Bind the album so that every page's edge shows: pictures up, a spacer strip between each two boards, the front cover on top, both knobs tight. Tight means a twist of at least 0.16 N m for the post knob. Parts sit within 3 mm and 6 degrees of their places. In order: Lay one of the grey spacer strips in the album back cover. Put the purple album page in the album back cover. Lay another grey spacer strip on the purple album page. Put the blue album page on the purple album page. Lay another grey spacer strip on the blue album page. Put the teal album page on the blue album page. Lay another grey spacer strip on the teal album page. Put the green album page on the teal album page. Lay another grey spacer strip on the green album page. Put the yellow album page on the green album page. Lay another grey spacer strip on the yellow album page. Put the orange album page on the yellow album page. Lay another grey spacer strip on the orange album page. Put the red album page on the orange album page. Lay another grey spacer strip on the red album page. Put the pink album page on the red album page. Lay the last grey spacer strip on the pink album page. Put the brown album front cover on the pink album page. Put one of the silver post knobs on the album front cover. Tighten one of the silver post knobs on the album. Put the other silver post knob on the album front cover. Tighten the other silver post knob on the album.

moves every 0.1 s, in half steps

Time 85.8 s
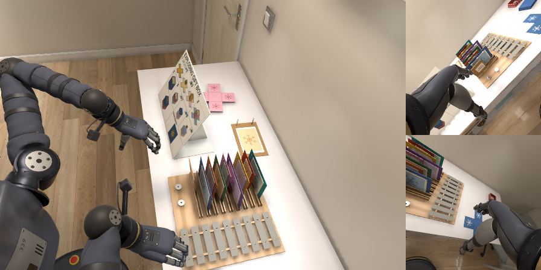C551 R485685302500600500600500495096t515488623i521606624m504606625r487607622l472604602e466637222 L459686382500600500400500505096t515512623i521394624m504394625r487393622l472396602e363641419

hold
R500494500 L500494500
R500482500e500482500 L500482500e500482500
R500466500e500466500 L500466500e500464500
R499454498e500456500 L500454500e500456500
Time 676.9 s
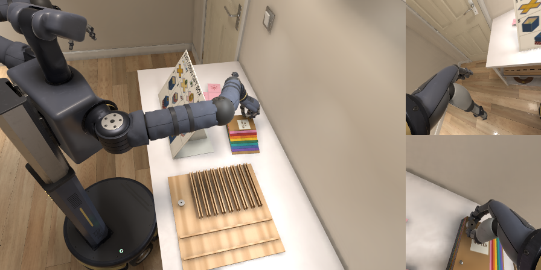C551 R572735473500600501600500493017t516529624i524563626m506561625r490543556l478542551e526656401 L377678523500600500433500426096t515512623i521394624m504394625r487393622l472396602e287633472

R501504502498522501500t502514496i498492497m500495498
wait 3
Rt501507498i500496499m500497499
Rt499500500i501500500m500499500
Rt500499500i500502500m500502500
R500504500t500498500i499503500m500503500
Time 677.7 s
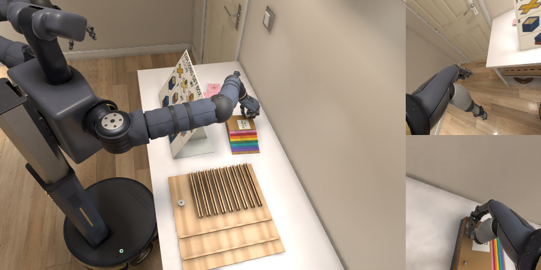C551 R572735473500600500599500487020t515528624i524564625m506562626r490543556l478542551e525656404 L377678523500600500433500426096t515512623i521394624m504394625r487393622l472396602e287633472

Rt501497500i499504500m500504500
Rt500492500i500508500m500511500r500499502l500499501
Rt500489500i501511500m500514500r500497503l500499504
Rt500490500i501510500m500514500r500498506l500499503
Rt500496500m500509500r500499504l501499505
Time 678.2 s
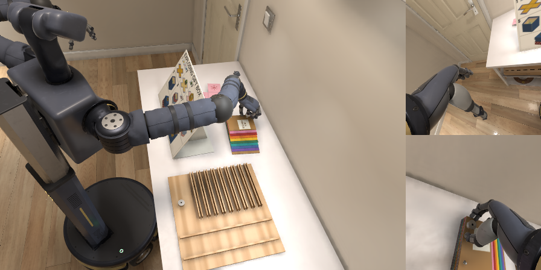C551 R572735473500600500599500487043t515518624i524575625m506575625r490540559l478540554e525656404 L377678523500600500433500426096t515512623i521394624m504394625r487393622l472396602e287633472

Rt500499500i500500501l501499504
R500500500500490500500t500502500i500498500m500501500r500500505l501499505
R502498499500476500500t500506500m500499500l500500502
R502496499500466500500t500512499i499497499m500495500r500500501l500500499
R500496500500462500500t501516497i499495499m500493499r500500497
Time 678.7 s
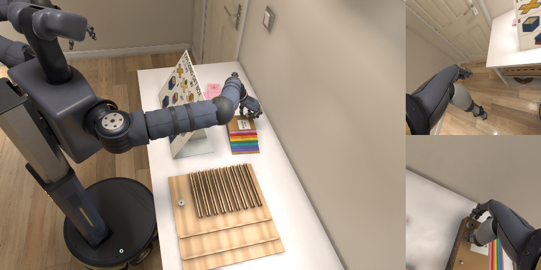C551 R572735473500600500600500502039t515522624i524574625m506578625r490540565l479539559e526656400 L377678523500600500433500426096t515512623i521394624m504394625r487393622l472396602e287633472

R500496500502460499500i499494499m500493499l501500497
R499498498502460499500t500491501i501502500m500499500r500500502l500500502
R499498498500462500500t499486502i501504501m500502501r500500502l500500502
R500500500500462500500e505494474
R500500500500460500500t500496501r500500501l500500501
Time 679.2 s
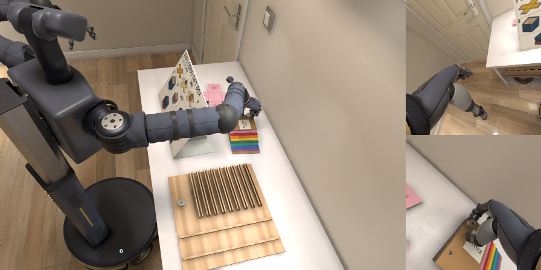C551 R572734473500600500593500537041t515519624i524574625m506574625r490540565l479539559e528655391 L377678523500600500433500426096t515512623i521394624m504394625r487393622l472396602e287633472

R501500498500460500500
R499500498500462500500t500501500
R502500499502462499500
R500500500502462501500
R500500500501462502500
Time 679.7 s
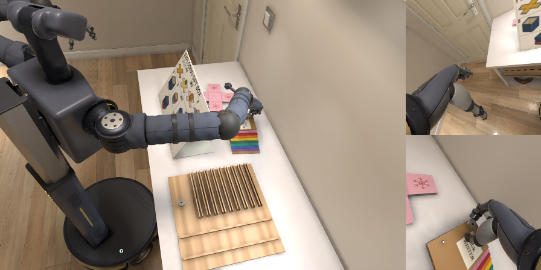C551 R572735473500600500573500568041t515519624i524575625m506575625r490540566l479539559e529656385 L377678523500600500433500426096t515512623i521394624m504394625r487393622l472396602e287633472

R500500500500462500500
R502500499500460500500
R500498500500460500500
R499500498500462500500
R499500498500462500500
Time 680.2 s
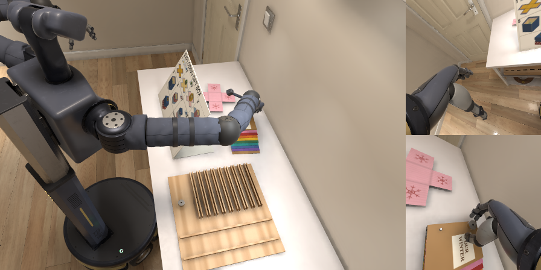C551 R572734473500600500545500589041t515519624i524575625m506575625r490540566l479539559e529660383 L377678523500600500433500426096t515512623i521394624m504394625r487393622l472396602e287633472

R500500500500460500500
R501500502500460500500
R500500500500460500500
R499500498500460500500
R502500499501460498500
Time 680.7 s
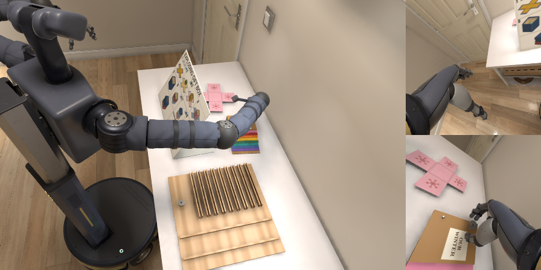C551 R572734473499600500511500599041t515519624i524575625m506575625r490540566l479539559e528668385 L377678523500600500433500426096t515512623i521394624m504394625r487393622l472396602e287633472

R501500502502460499500
R500500500500460500500
R500500500498462501500
R502500499499462498500
R500500500499470498500
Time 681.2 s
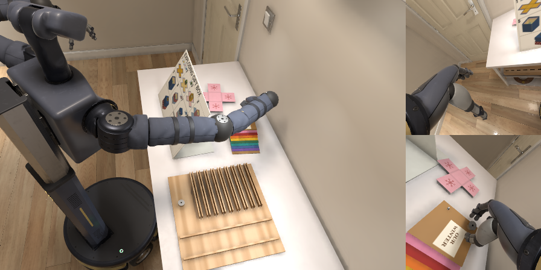C551 R572734473500600500475500597041t515519624i524575625m506575625r490540566l479539559e525672397 L377678523500600500433500426096t515512623i521394624m504394625r487393622l472396602e287633472

R500500500500484500500
hold
hold
hold
hold
hold
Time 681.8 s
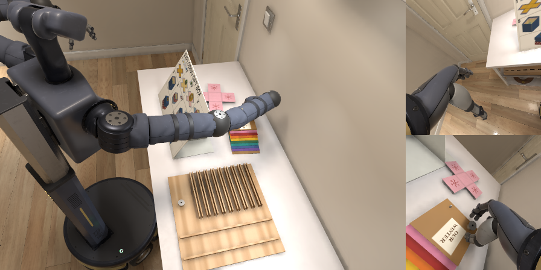C551 R572734473500600500468500595041t515519624i524575625m506575625r490540566l479539559e524672402 L377678523500600500433500426096t515512623i521394624m504394625r487393622l472396602e287633472

R502500499t500505500i500495500m500495500
R504500499
Ri500495500
Rt500504500i500495500m500495500
Rt500504500i500495500
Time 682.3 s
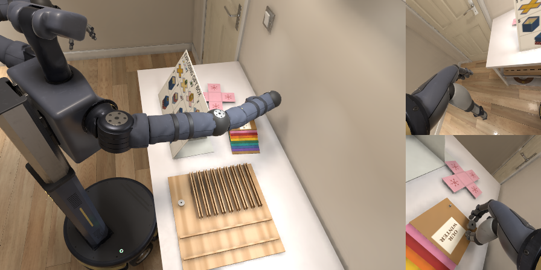C551 R573734473500600500468500595028t515525624i524567625m506568625r490540566l479539559e524672402 L377678523500600500433500426096t515512623i521394624m504394625r487393622l472396602e287633472

Rt500504500i500495500m500495500
Rt500504500i500495500m500495500
Rt500504500i500495500m500495500
Rt500504500i500494500m500501500
Rt500502499i499498499m500499499
Rt500507498i499497498m500496498r500500499l500500499
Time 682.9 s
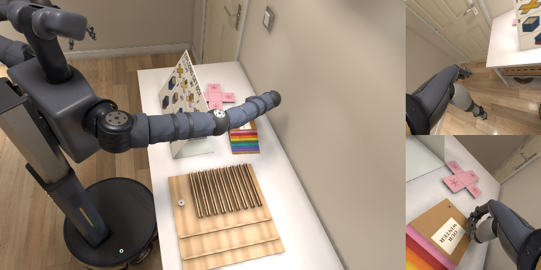C551 R572734473500600500468500595020t515529625i524562626m506565625r490540566l479539559e524672402 L377678523500600500433500426096t515512623i521394624m504394625r487393622l472396602e287633472

R502502499500502500500t500508497i499496498r500500497l501500497
R502500499500514500500t500509498
R502500499500526500500i499495499m500496499r500500497l501501497e518488449
R501502498500532500500t501509498r500500497l500500498
R501502498500534500500m500495499l500500498
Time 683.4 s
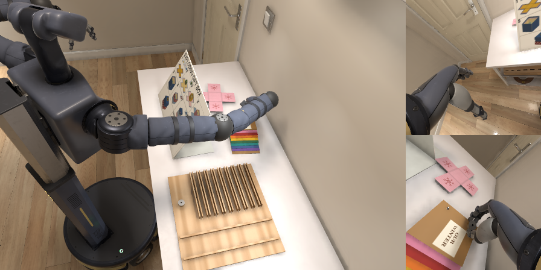C551 R573734473500600500483500599018t514530624i524562625m506564625r491540562l479540556e526670394 L377678523500600500433500426096t515512623i521394624m504394625r487393622l472396602e287633472

R499502498500534500500t502510497i499495498m500494498r500500497l500500498
R499502498500532500500t502511497i499494498m500493498l500501498
R499502498500532500500t503512496m500493497r500501497l500501498
R500502500500530500500i499494498l500501498
R500502500500520500500r499501498l500501498
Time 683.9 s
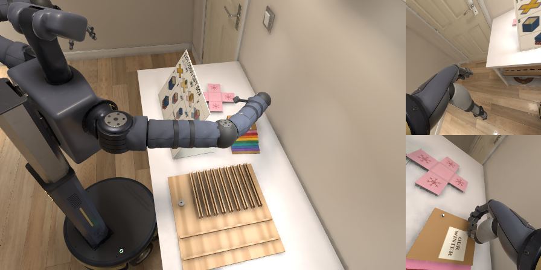C551 R573735473500600500513500599017t515531624i524561625m507564625r491541558l479541552e528667386 L377678523500600500433500426096t515512623i521394624m504394625r487393622l472396602e287633472

Rt502512497r499501499
hold
Rt502510498i499495499m499494498r500502499
Rt502512497m499493498
R499500498500502500500i499494499
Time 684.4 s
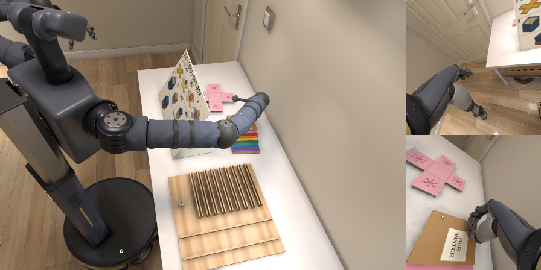C551 R573735473500600500516500599017t515530624i524561625m506564625r490542556l478541551e528666385 L377678523500600500433500426096t515512623i521394624m504394625r487393622l472396602e287633472

R500502500500514500500i499494498
R500502500500528500500
R500502500500534500500
R500502500500534500500e501468498
R500502500500534500500
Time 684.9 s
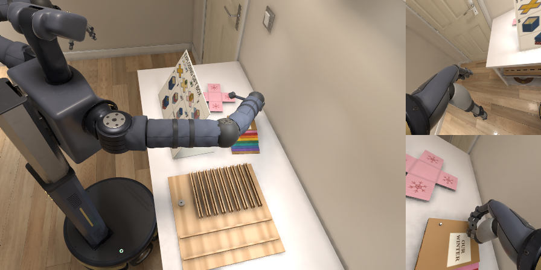C551 R573735473500600500538500592017t515530624i524561625m506564625r490543556l478541551e529662383 L377678523500600500433500426096t515512623i521394624m504394625r487393622l472396602e287633472

R498502501500534500500
R498500501500534500500t502510498i499495499m500494498
R500500500500532500500t503512496i499495498m500493497
R500500500500520500500i499494498
hold
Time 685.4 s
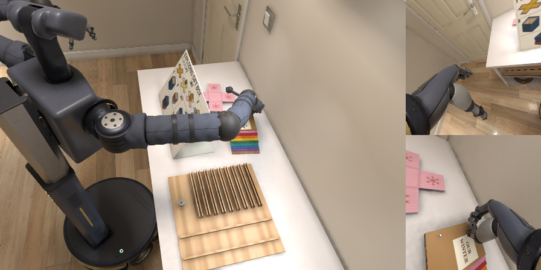C551 R573735473501600500562499579017t516531624i524561625m506564625r490543556l478541551e529656385 L377678523500600500433500426096t515512623i521394624m504394625r487393622l472396602e287632472

Rt502510498i499495499m500494498
Rt501508498i499496499m500495498
hold
R498500501498504501500
R498502501499514502500e497488511
R499502498501526502500 Le501506502
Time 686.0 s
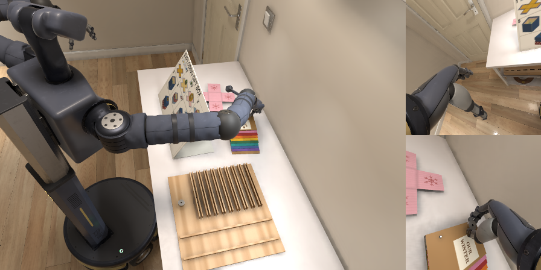C551 R573735473500600500565500576017t515530624i524561625m506564625r490543556l478541551e529655386 L377678523500600500433500426096t515512623i521394624m504394625r487393622l472396602e287633472

R499500498500534500500e497486511
R500500500500536500500t502510497i499495498m500494498e498500509
R500500500500534500500t502508498i499496499m500495498e500514508
R500500500499534498500t502510498m500494498
R500500500499534498500t502508498m499495498
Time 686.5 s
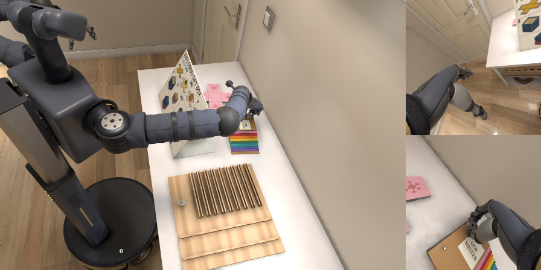C551 R573735473500600500585500552018t516530624i524561625m506564625r490543556l478541551e528655389 L377678523500600500433500426096t515512623i521394624m504394625r487393622l472396602e287633472

R500500500500532500500
R501500502500520500500
Rt501508498
R500500500
hold
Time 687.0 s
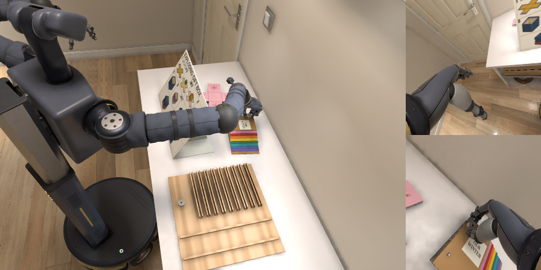C551 R573735473500600500592500539018t516530624i523561625m506564625r490543556l478541551e528655392 L377678523500600500433500426096t515512623i521394624m504394625r487393622l472396602e287633472

hold
hold
R500500500500514500500
R500502500500528500500
R500502500500534500500
R500500500500532500500
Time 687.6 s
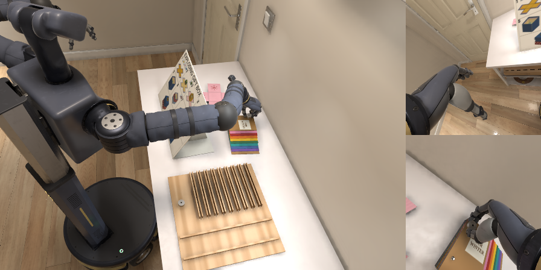C551 R573735473500600500598500520018t516530624i523561625m506564625r490543556l478541551e527655395 L377678523500600500433500426096t515512623i521394624m504394625r487393622l472396602e287633472

R499500498500532500500t501510498
R498500499500534500500t501508498m500495499e491496532
R498500501498534501500 Le500502500
R498500501498530501500t500508498
R500502500500518500500t500509498m500494498
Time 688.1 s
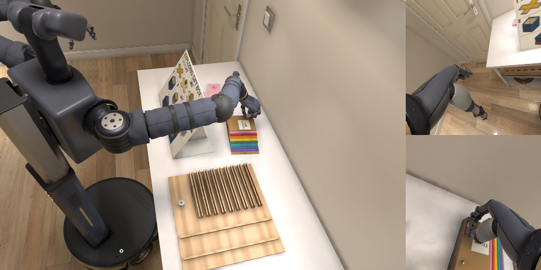C551 R573735473500600500600500492017t515530624i523561625m506564625r490543556l478541551e525655403 L377678523500600500433500426096t515512623i521394624m504394625r487393622l472396602e287633472

Rt501508498m500495498
R499502498500502500500t501509498
Ri500497499
hold
Rt501511497i499496499m500494498
Rt501512496i499495498
Ri499494498m500493497
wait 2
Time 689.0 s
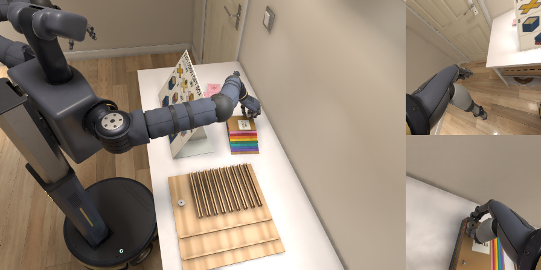C551 R573735473500600500600500490019t515529624i524561625m506564625r490543556l478541551e525655403 L377678523500600500433500426096t515512623i521394624m504394625r487393622l472396602e287633472

Rt500507498i499497499m500496499
Rt500501500i500499500m500499500
Rt500499500i500501500m500501500
Rt500498500i500503500m500503500
Rt500497500i500504500m500504500
Rt500494500i500508500m500506500r500499501l500499501
Rt500492500i500510500m500507500r500497503l501498503
Rm500506500r500498506l500498505
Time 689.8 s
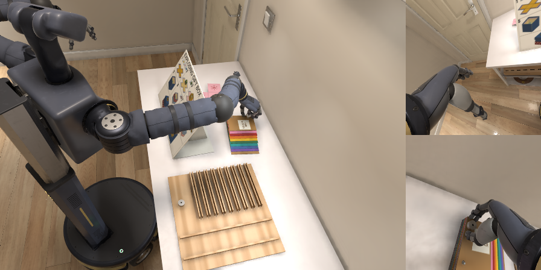C551 R573735473500600500600500490035t515522624i524571625m506572625r490541558l479540553e525655403 L377678523500600500433500426096t515512623i521394624m504394625r487393622l472396602e287633472

Rr500499504
Rr500500503l500500502
R502498499500494500500i500501500r500500502l501500502
R502498499500480500500r500500502
R499498498500468500500r500500502l500500502
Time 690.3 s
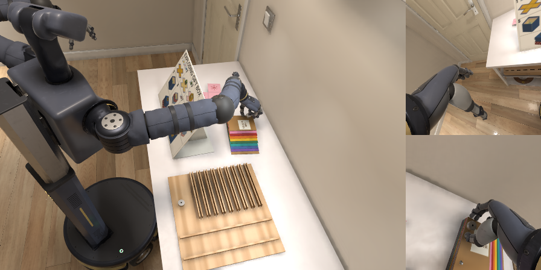C551 R573735473500600500600500500040t515520624i524574625m506574625r490540563l479539557e525655402 L377678523500600500433500426096t515512623i521394624m504394625r487393622l472396602e287633472

R499498498500462500500r500500502l500500502
R500498500500462500500r500500502
R500498500500462500500r500500502
R500498500500462500500l500500501
R500500500500462500500
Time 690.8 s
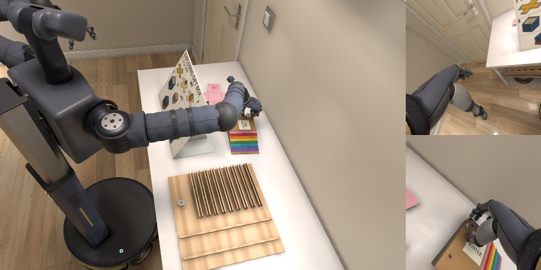C551 R573734473501600499594500535040t515520624i524574625m506574625r490540566l479539560e528655393 L377678523500600500433500426096t515512623i521394624m504394625r487393622l472396602e287633472

R502500499502464501500
R499500498502464501500
R499500498500462500500
R500500500500462500500
R500500500500462500500
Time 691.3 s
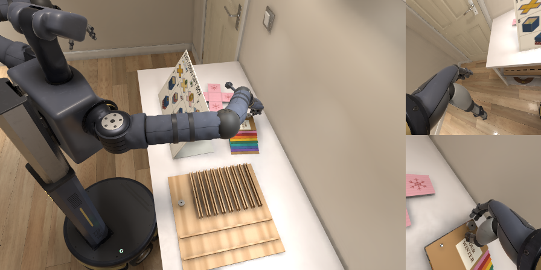C551 R573734473500600500576500565040t515520624i524574625m506574625r490540566l479539560e529656387 L377678523500600500433500426096t515512623i521394624m504394625r487393622l472396602e287633472

R500500500500464500500
R502500499500464500500e500502492
R502500499501462502500
R500498500500462500500
R500500500500462500500
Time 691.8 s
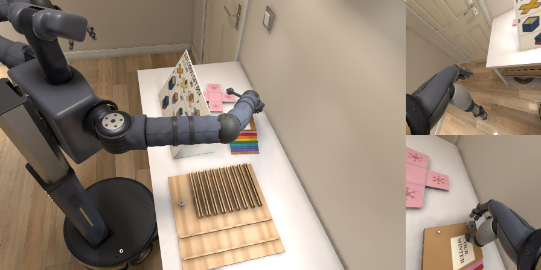C551 R573734473500600500550500587040t515520624i524574625m506574625r490540566l479539560e529658384 L377678523500600500433500426096t515512623i521394624m504394625r487393622l472396602e287634472

R502500499500462500500
R499500498500462500500
R499500498500462500500
R500500500500462500500
R501500502500462500500
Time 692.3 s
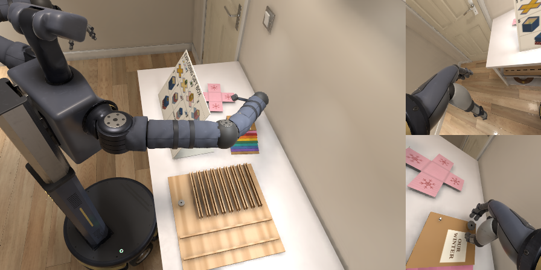C551 R573734473500600500517500598040t515520624i524574625m506574625r490540566l479539560e529666384 L377678523500600500433500426096t515512623i521394624m504394625r487393622l472396602e287634472

R500500500500462500500
R498500501500462500500
R500500500500462500500
R500502500500462500500
R500502500499462498500
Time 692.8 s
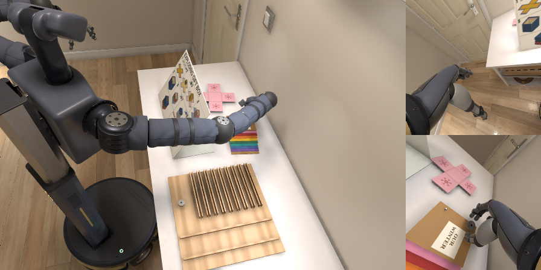C551 R573735473500600500483500598040t515520624i524574625m506574625r490540566l479539560e527671393 L377678523500600500433500426096t515512623i521394624m504394625r487393622l472396602e287634472

R500500500499468498500
R500498500500482500500
hold
hold
hold
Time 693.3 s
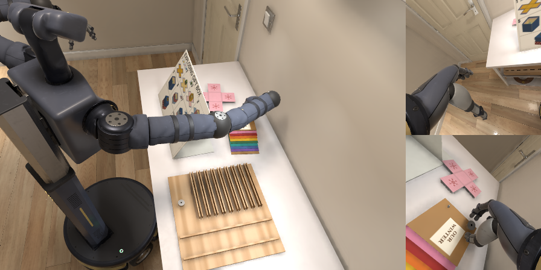C551 R573734473500600500471500596040t515520624i524574625m506574625r490540566l479539560e525672400 L377678523500600500433500426096t515512623i521394624m504394625r487393622l472396602e287634472

R500500500
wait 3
Rt500504500i500496500m500495500
R499500498
Ri500496500m500495500
Rt500503500i500496500m500495500
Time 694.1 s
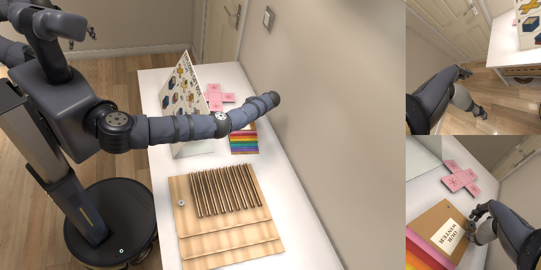C551 R573734472500600500472500596032t515523624i524571625m506570625r490540566l479539560e525672399 L377678523500600500433500426096t515512623i521394624m504394625r487393622l472396602e287634472

Rt500503500i500496500m500495500
Ri500496500m500495500
Rt500503500i500496500m500495500
Rt500503500i500496500m500495500
Rt500503500i500496500m500495500
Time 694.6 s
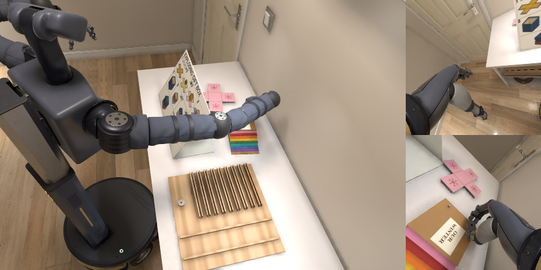C551 R573734472500600500472500596022t515527624i524564625m506562625r490540566l479539560e525672399 L377678523500600500433500426096t515512623i521394624m504394625r487393622l472396602e287634472

Rt500503500i500495500m501500500
Rt499500500i499500500m500499499
R501500498500502500500t500505499i499498499m500496498r500500499l500500499
R501502498500514500500t501511497i499496498m500493497r500500497l501500497e508490477
R501502498500526500500t501510498m500494498
R499502498500532500500r500500497l501501497
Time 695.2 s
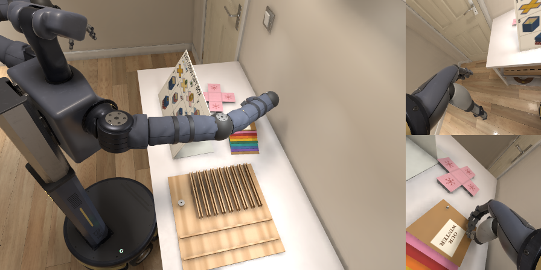C551 R573735472500600500481500598018t515529624i524563625m507561625r490540564l479539557e526670395 L377678523500600500433500426096t515512623i521394624m504394625r487393622l472396602e287633472

R499502498500532500500t501510498i499495499m499494498r500500497l501500497
R498502501502532499500t502511497r500500497
R498502501502534499500t502512496i499494498m499492497r500500497l500500498
R498502501500534500500m500493497r500500497l500500498
R500502500500530500500l500500498
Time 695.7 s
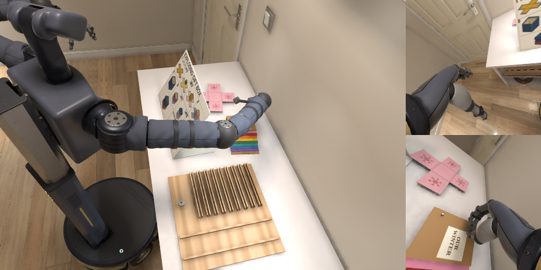C551 R573735472500600500511500599018t515529624i524562625m506561625r490540559l479539554e528667385 L377678523500600500433500426096t515512623i521394624m504394625r487393622l472396602e287633472

R500500500500518500500r500501498l500501498
R498500501
hold
Rt503513497i499495499r499501499l500501499
R500500500500504500500
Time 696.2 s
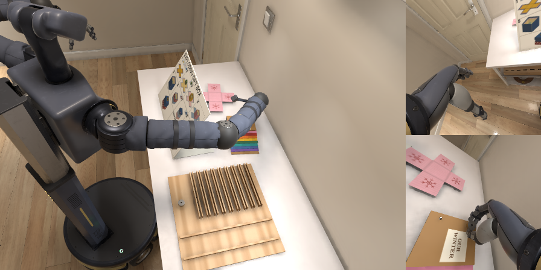C551 R573735472500600500519500598018t515529624i524562625m506561625r490541557l479541552e528666384 L377678523500600500433500426096t515512623i521394624m504394625r487393622l472396602e287633472

R500500500500516500500e503484497
R500502500500526500500r500501499
R500500500500532500500
R500502500500534500500
R500502500500534500500
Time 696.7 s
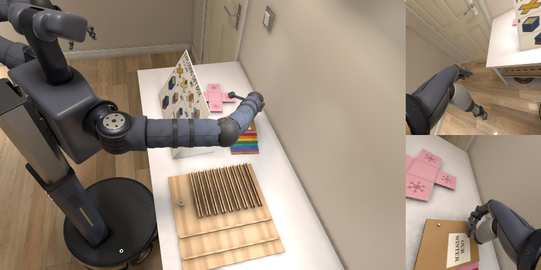C551 R573735472500600500541500591018t515529624i523562625m506561625r490542556l479541551e529661383 L377678523500600500433500426096t515512623i521394624m504394625r487393622l472396602e287634472

R500500500500534500500
R499500502500534500500e498468513
R499500502500532500500
R501500502501522502500
hold
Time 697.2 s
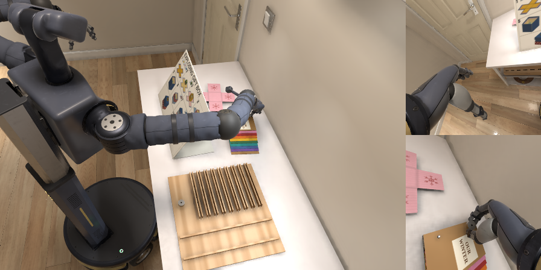C551 R573735472500600500564500577018t515529624i523562625m506561625r490542556l479541551e529655385 L377678523500600500433500426096t515512623i521394624m504394625r487393622l472396602e287634472

R500500500
hold
hold
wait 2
R500500500500514500500
R500500500500528500500
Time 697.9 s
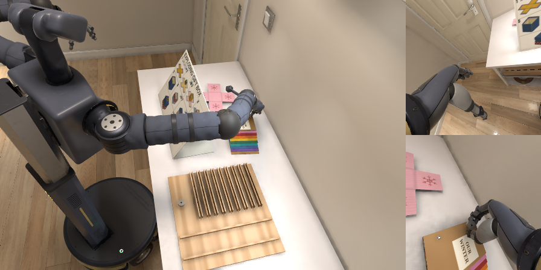C551 R573735472500600500568500574018t516529624i523562625m506560625r490542556l479541551e529654386 L377678523500600500433500426096t515512623i521394624m504394625r487393622l472396602e287634472

R499500502499534498500t501510497m500495498r500501500l500501500
R501500502499534498500t501509498i500496499m500496499e499506511
R501500502500534500500t501511497i500495498
R501500502500534500500m499495498
R499500502500534500500t502513496m499494497
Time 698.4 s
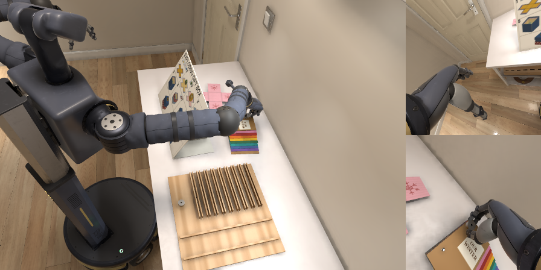C551 R573735473500600500587500549018t515529624i524562625m506561625r490543556l478542551e528655389 L377678523500600500433500426096t515512623i521394624m504394625r487393622l472396602e287634472

R499500502500532500500t502512497i499496499m500494498
R500500500500520500500t503513497i499495499
R500500500
hold
Ri498494498
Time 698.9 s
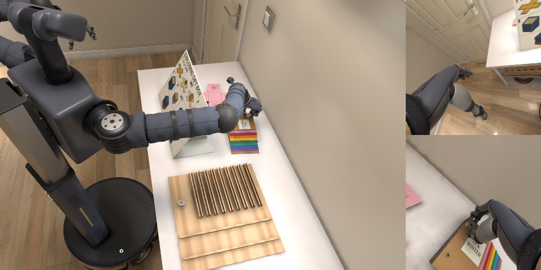C551 R573735473500600500594500535018t516529624i524563625m506561626r490543556l478542551e528655392 L377678523500600500433500426096t515512623i521394624m504394625r487393622l472396602e287634472

hold
hold
R500500500498514501500t501508498i500496499m499496498
R500500500500528500500
R500502500500534500500
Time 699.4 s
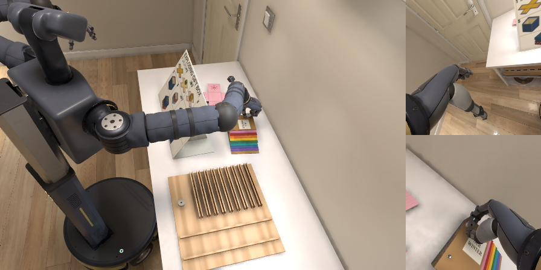C551 R573735473500600500597500526018t515529624i524563625m506561625r490543556l478542551e527655394 L377678523500600500433500426096t515512623i521394624m504394625r487393622l472396602e287634472

R500502500500534500500t501509498
R500500500500532500500t502511497i499495498m500495498
R500500500500532500500t502509498i499496499m500496499
R500500500498534501500t502508498e489500533
R500500500498532501500
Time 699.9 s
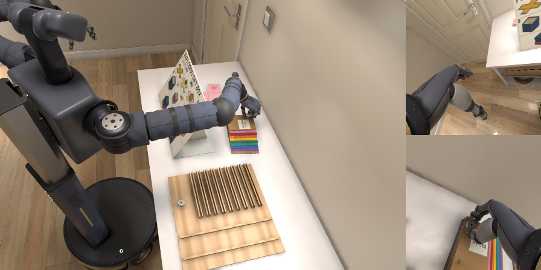C551 R573735473500600500600500496018t516529624i524563625m506561625r490543556l478542551e526656401 L377678523500600500433500426096t515512623i521394624m504394625r487393622l472396602e287634472

R500500500500518500500
R500500500500506500500
hold
hold
Rt501506498i499497499m500497499
